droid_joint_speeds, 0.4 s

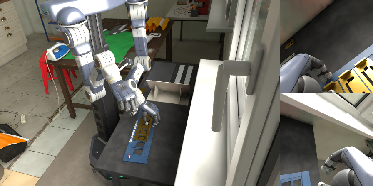R joints 5 15 3 125 -1 -101 0, 438 -245 966, 4 -1 -100, 99 -14 4, 20, tips 15 29 124, 23 65 125, 7 65 125, -10 40 66, -22 39 60. L joints -45 22 -17 70 -29 -89 88, 402 -84 749, -2 -3 -100, -89 -46 3, 23, tips 15 -28 125, 24 -66 125, 6 -66 126, -10 -41 65, -21 -40 59. Torso joints 599. Base. Camera 1010 -740 1579, -58 57 -57, 73 67 -7

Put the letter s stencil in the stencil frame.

[0.00, 0.00, 0.00, 0.00, 0.00, 0.00, 0.00, 0.79, 0.000, 0.000, 0.000, 0.000, 0.000, 0.000, 0.000, 0.000, 0.000, 0.000, 0.000, 0.000, 0.000, 0.000, 0.000, 0.22, -0.29, -0.02, 0.83, -0.05, -0.25, -0.70, 0.76, 0.000, 0.000, 0.000, 0.000, 0.000, 0.000, 0.000, 0.000, 0.000, 0.000, 0.003, 0.002, 0.000, 0.000, 0.000, 0.000, 0.000, 0.000, 0.000]
